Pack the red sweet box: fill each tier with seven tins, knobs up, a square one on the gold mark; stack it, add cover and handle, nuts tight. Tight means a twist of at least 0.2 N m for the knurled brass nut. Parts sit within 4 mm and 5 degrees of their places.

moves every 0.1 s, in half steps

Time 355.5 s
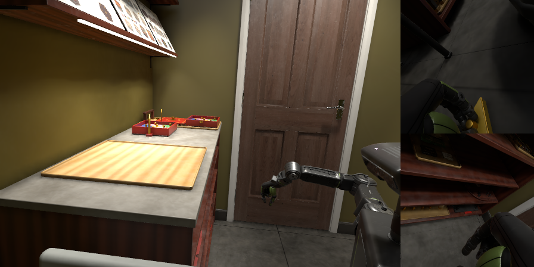C512 R587650534500600501442500582007t515531624i515563626m506543574r490541566l479539560e676611500 L545794304499600500557501418006t515463624i524441625m506444624r490458556l478458551e563672290

L500490500t501490497
L500486500
L500484500t502490497i498507498r500499500
L500482500e485480486
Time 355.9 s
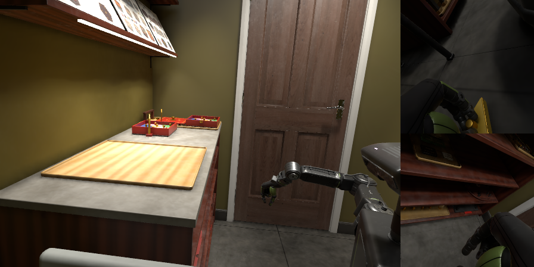C512 R587650534500600501442500582007t515531624i515563626m506543574r490541566l479539560e676611500 L545791304499600500557501418005t515462624i524441626m506444624r490457556l478458551e561669286

L501482506i498508497m500503499e485480486
L501482508
L503482508
L505482507
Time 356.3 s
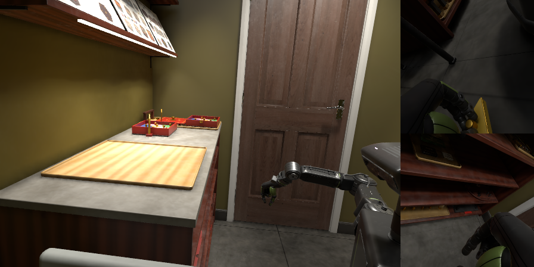C512 R587650534500600501442500582007t515531624i515563626m506543574r490541566l479539560e676611500 L546787306499600500557501418005t515463624i524441625m506445624r490457556l478458551e559665283

L506482509
L504482509
L503484506m500502500
L503488506
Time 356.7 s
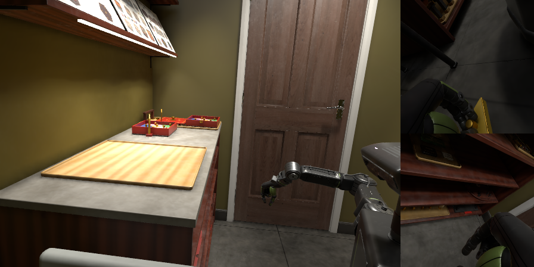C512 R587650534500600501442500582007t515531624i515563626m506543574r490541566l479539560e676611500 L547784307499600500557501418005t515463624i524441625m506445625r490457556l478458551e558661280

L503492504
hold
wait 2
R498498500 L500498502
R498494500 L500492502
